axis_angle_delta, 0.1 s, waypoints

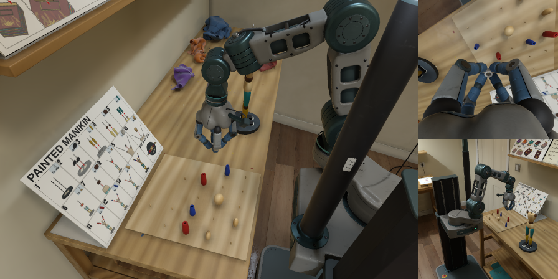R 139 457 178, 0 1 -100, -36 93 1, 15, tips 0 -17 158, 18 0 157, 0 17 158, -17 0 158. Base. Camera -446 306 758, 70 20 -68, 28 -96 0

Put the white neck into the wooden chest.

position: 1.5 -1.6 4.0; rotation: -0.98 0.05 -0.18 0.3; gripper: 1.2; thumb: 0.0 0.0 -0.1; index: -0.2 0.0 0.0; middle: 0.0 -0.1 -0.1; ring: 0.2 0.0 0.0
base: 0.0 0.0 0.0
